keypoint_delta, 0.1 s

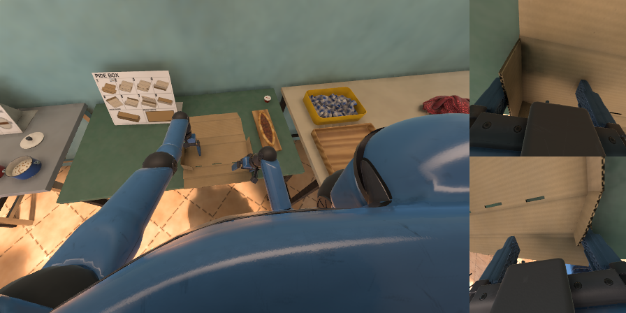R 40 759 342, -42 90 14, 91 40 11, 94. L -254 780 444, 1 95 -30, 99 3 12, 93. Base. Camera 800, 0 88 48, 100 0 0

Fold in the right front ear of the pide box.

R493501504502504501503500502 L504515497495503497487493495 B500500500
